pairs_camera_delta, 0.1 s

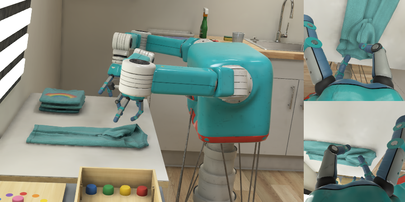R -147 -24 1756, -14 98 12, 83 19 -53, 29, tips 0 -21 123, 96 0 108, 0 21 123, -96 0 108. L -89 51 1571, -27 89 37, -89 -38 27, 33, tips 0 23 123, 96 0 109, 0 -23 124, -96 0 109. Base. Camera 1343, 8 -96 -28

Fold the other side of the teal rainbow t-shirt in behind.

R: position x=+9 y=+1 z=+4 rotation rx=+0.4 ry=-0.7 rz=-0.4 grip=+1 thumb thumb_x=+0 thumb_y=+0 thumb_z=+0 index index_x=+0 index_y=+0 index_z=+0 middle middle_x=+0 middle_y=-1 middle_z=+0 ring ring_x=+1 ring_y=+0 ring_z=+0 | L: position x=+2 y=+6 z=+9 rotation rx=+0.6 ry=+3.9 rz=+3.0 thumb thumb_x=+0 thumb_y=+0 thumb_z=+0 index index_x=+1 index_y=+0 index_z=-1 middle middle_x=+0 middle_y=+0 middle_z=+0 ring ring_x=+1 ring_y=+0 ring_z=+0 | base forward=+0 left=+0 turn_left=+0.0
